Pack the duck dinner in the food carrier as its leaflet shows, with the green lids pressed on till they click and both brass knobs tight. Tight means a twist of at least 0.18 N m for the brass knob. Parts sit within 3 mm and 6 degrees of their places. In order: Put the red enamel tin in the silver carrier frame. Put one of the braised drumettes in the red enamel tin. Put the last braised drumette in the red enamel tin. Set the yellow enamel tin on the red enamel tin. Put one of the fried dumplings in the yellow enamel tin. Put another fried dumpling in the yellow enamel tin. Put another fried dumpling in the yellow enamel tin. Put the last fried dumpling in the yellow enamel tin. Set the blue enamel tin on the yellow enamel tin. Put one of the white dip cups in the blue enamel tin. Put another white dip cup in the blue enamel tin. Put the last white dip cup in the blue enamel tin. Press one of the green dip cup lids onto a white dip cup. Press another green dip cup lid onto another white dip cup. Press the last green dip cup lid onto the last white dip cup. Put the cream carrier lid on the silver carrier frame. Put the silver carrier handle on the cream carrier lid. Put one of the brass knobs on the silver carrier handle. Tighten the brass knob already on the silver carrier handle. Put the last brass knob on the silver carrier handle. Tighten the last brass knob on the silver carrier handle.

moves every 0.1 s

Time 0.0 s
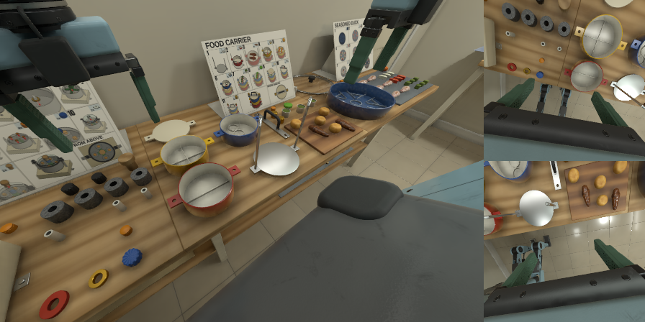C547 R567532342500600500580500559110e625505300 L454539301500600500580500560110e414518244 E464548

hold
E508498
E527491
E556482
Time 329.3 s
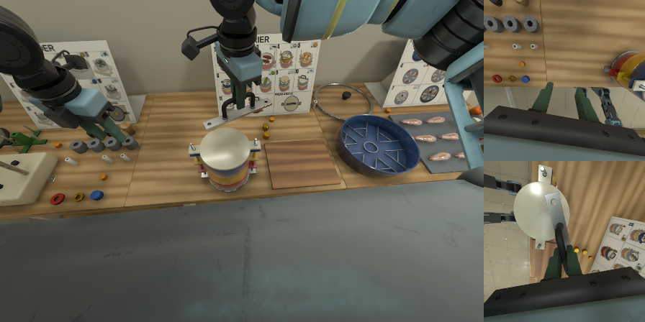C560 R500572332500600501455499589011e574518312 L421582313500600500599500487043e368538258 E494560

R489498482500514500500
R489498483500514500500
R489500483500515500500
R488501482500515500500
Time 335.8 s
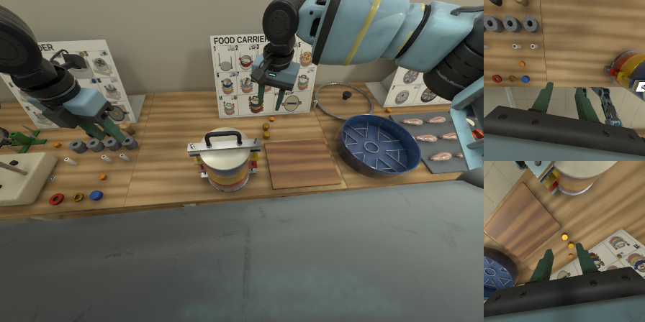C560 R524588351500600500407500537044e590531311 L421581313500600500599500487043e368538258 E494560

R514519518500483500500
R509527513500484500500
R505535507500485500500e500516501
R503539503501486500500e499516501
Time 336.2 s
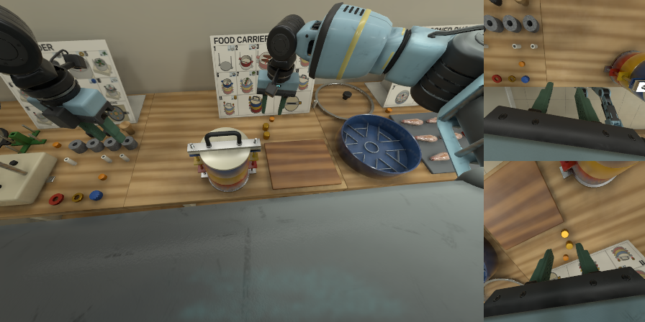C560 R528601356500600500401500510044e590537311 L421581313500600500599500487043e368538258 E494560

R501540502501487500500
R501540502500487500500
R500540502500488500500
R500537502500493500500
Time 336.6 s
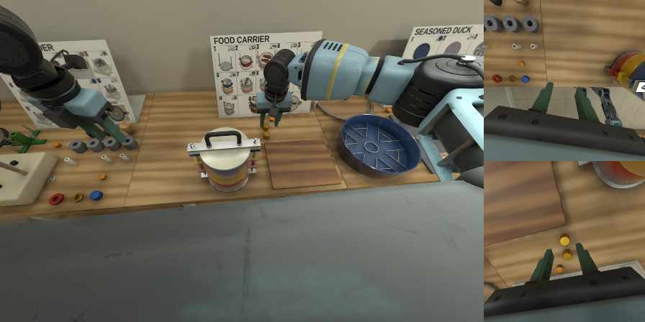C560 R528619357500600500400500492044e588546312 L421581313500600500599500487043e368538258 E494560

R500532501500497500500
R500524500
R500515499e499504500
R500507499
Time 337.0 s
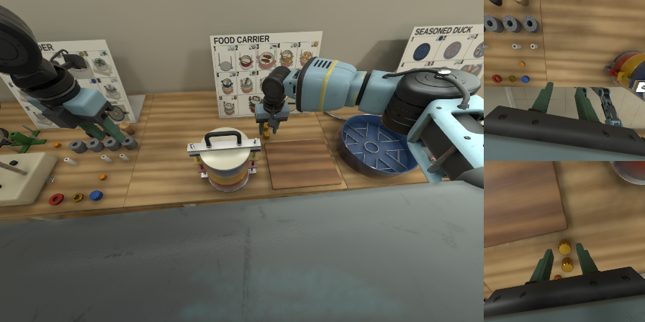C560 R528628357500600500400500491044e586551311 L421581313500600500599500487043e368538258 E494560

hold
hold
hold
R500501500500500500503
R500503501
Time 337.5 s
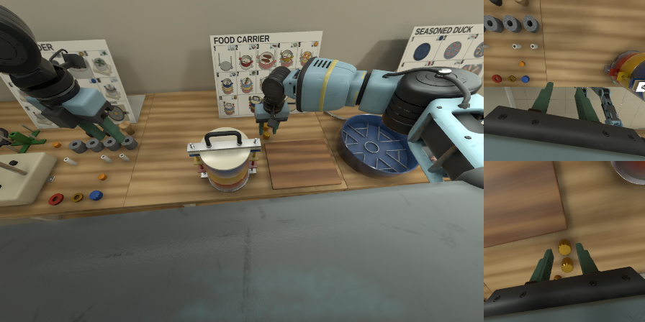C560 R528628357500600500400500491047e586551312 L421581313500600500599500487043e368538258 E494560

R499504502500500500494
R499505502
R499505502
R499505501
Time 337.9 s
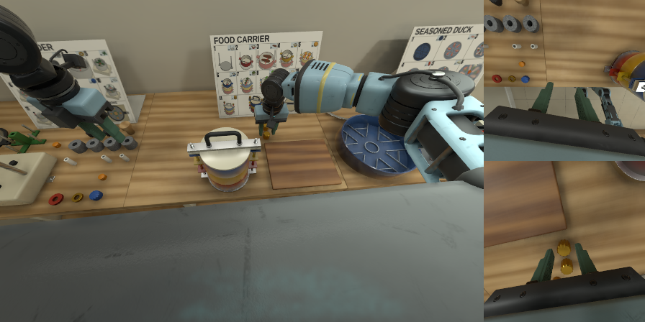C560 R528630358500600500400500491041e585552312 L421581313500600500599500487043e368538258 E494560

R500505500
R500505500
R500505500500500500503
R499506500
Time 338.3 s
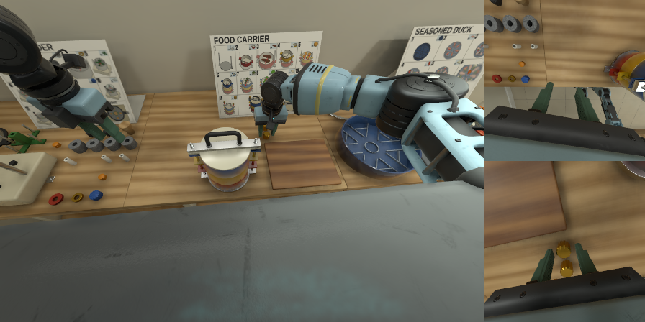C560 R528632358500600500400500491041e585553312 L421581313500600500599500487043e368538258 E494560

R500507500500500500493
R501505500
R501503501
hold
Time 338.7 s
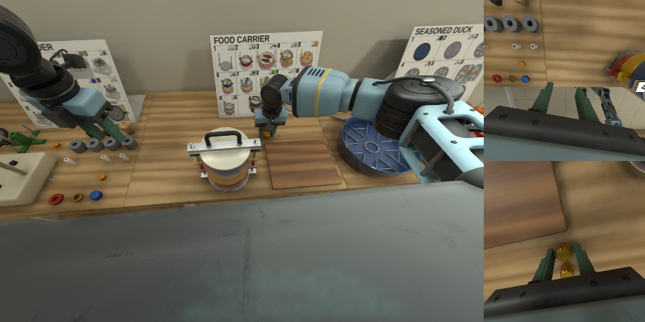C560 R528634358500600500400500491037e584555311 L421581313500600500599500487043e368538258 E494560

R500500500
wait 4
R500501500500500500497
R500501500500500500463
hold
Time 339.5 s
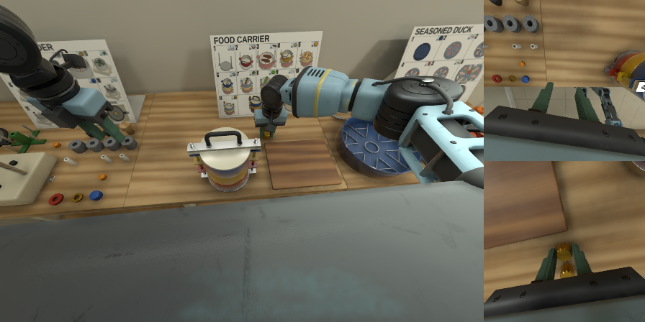C560 R528635358500600500400500491026e584555311 L421581313500600500599500487043e368538258 E494560

hold
hold
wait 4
R500493499e499493498 Le501495498
R499486499
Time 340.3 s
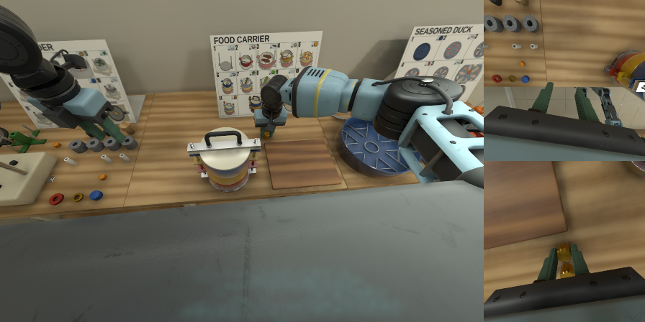C560 R528635358501600500400501491026e584555312 L421582313500600500599500487043e368539258 E494560

R499476500
R499475497500499500500
R498465497501496500500
R498465493500492500500
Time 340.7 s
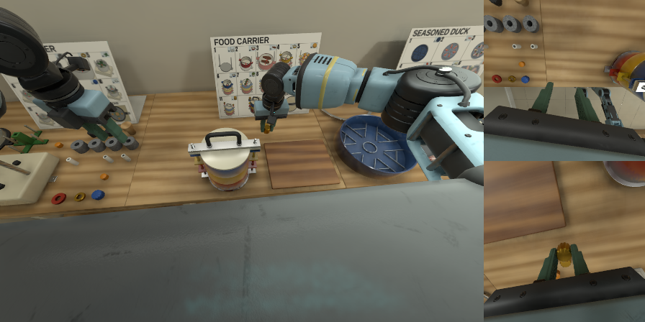C560 R527624358500600501401500488026e586549312 L421583314500600500599500486043e368539259 E494560

R498465491499491500500e508480500
R497465490499490500500e507479500
R496464490499490500500e505480499
R494462491500490500500e503481499
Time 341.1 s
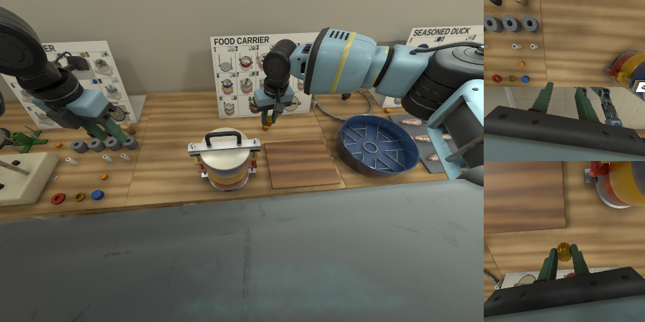C560 R526608354500600500403500474026e590541312 L421582314500600500599500487043e368539258 E494560

R494462491500490500500e502481499
R495467489499491500500e502484499
R496466490500491500500e503483498
R495468487500490500500e502484498
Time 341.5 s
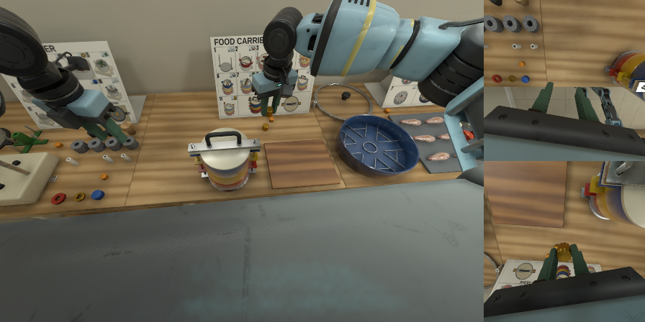C560 R524593350500600501408500460026e591533311 L421583314500600500599500487043e368539259 E494560

R492472482500488500500e501486498
R489478476499486500500e500489498
R487484471499485500500e500491499
R487488468500484500500
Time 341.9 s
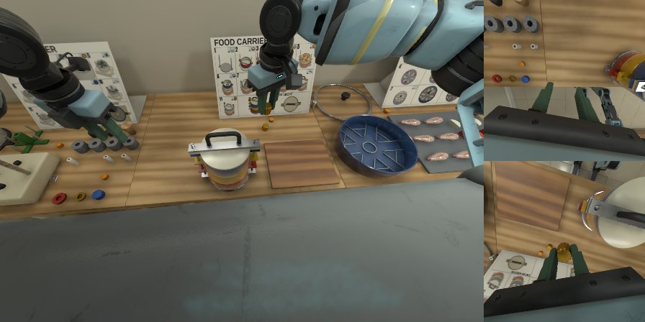C560 R519583340500600500418500443026e591528311 L421583314500600500599500487043e368539259 E494560

R488490467500483500500
R487487468500484500500
R487491470499486500500
R488495472499488500500
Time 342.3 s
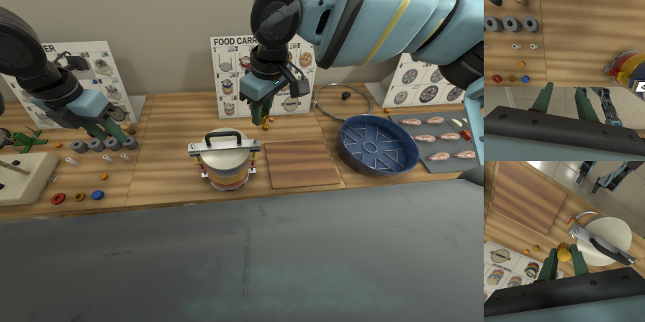C560 R514578326500600500434500425026e590526311 L421582314500600500599500487043e368539259 E494560

R491499478499493500500e495496500
R495502484
R498502491
R500503497500500500500
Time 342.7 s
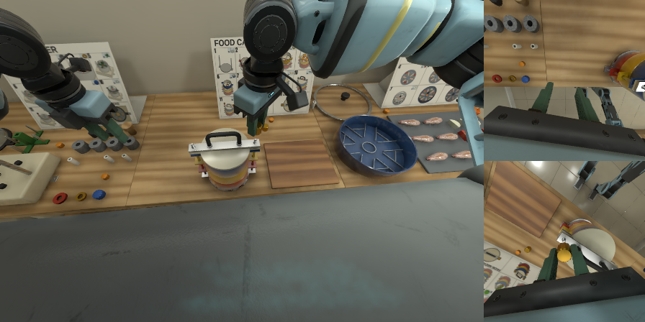C560 R512580319500600500439500421026e588526311 L421584314500600500599500487043e368539259 E494560

hold
hold
hold
R500502500
R500504501
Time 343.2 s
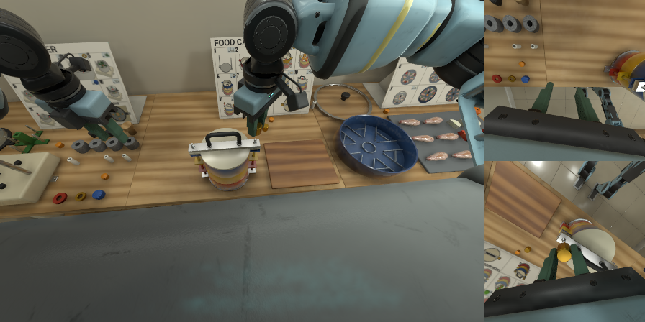C560 R512580319500600500439500421026e589526311 L421583314500600500599500487043e368539259 E494560

R500506501
R500506500
R501506499
R501505500
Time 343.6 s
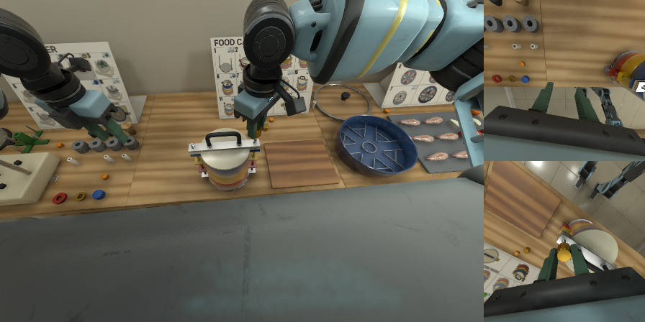C560 R512582319500600500439500421026e589527311 L421583314500600500599500487043e368539259 E494560

R500505501
R500506500
R500506500
R500506500
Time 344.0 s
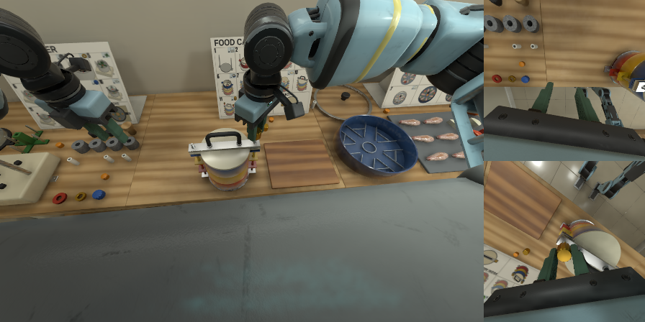C560 R512585319500600500439500421026e589529312 L421583314500600500599500487043e368539259 E494560

R500506500
R500505500
R501503500
hold
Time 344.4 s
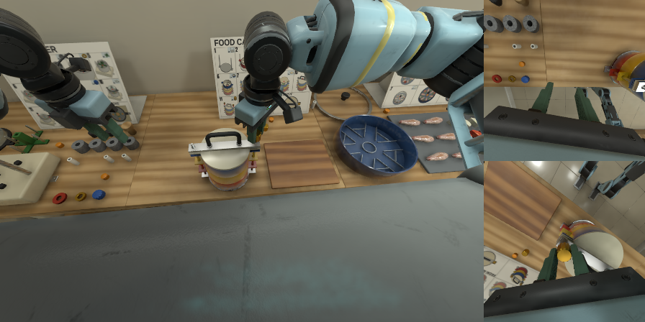C560 R512587319500600500439500421026e589530312 L421583314500600500599500487043e368539259 E494560

hold
hold
R499500501
R499501500
R500502500
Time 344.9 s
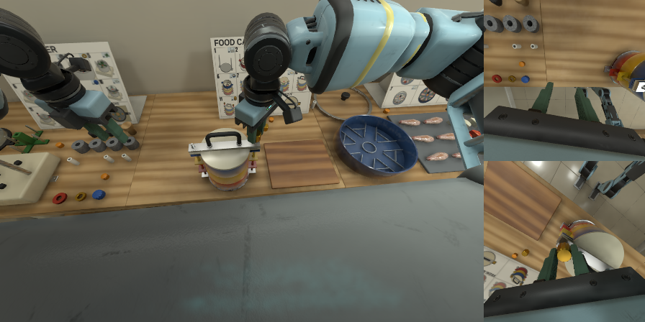C560 R512587319500600500439500421026e589530312 L421583314500600500599500487043e368539259 E494560

R500503500
R501503500
R500499500
hold
